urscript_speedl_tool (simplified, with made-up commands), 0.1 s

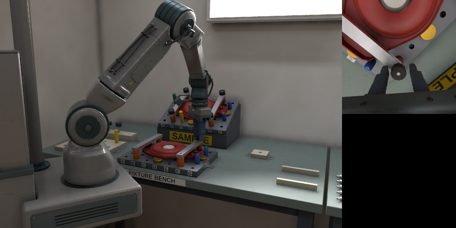R 109 372 1282, 0 100 1, -37 -1 93, 38. Base. Camera 455, 0 22 98, 100 0 0

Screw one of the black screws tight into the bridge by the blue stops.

speedl(in_tool([-0.002, -0.005, -0.002, -0.03, -0.06, -2.09]), a=5)
rq_move(167)
set_base([0.000, 0.000, 0.00])
